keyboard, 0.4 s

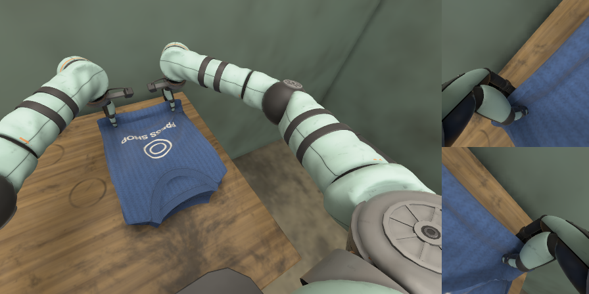R -133 439 531, 9 99 -15, -48 17 86, 8, tips 13 28 104, 17 48 105, 3 49 105. L -294 441 442, 9 98 -15, 48 -18 -86, 6, tips 13 -30 104, 17 -48 105, 3 -49 105. Base. Head -30 42. Camera 526, 6 77 64, 100 -8 0

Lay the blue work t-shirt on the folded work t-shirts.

R> a3 r2 w5 i4 j3 z17 thumb 0 -9 0 index 0 9 0 middle 0 6 0 L> a3 r2 w4 i4 j2 z20 thumb 0 10 1 index 0 -9 0 middle 0 -7 1
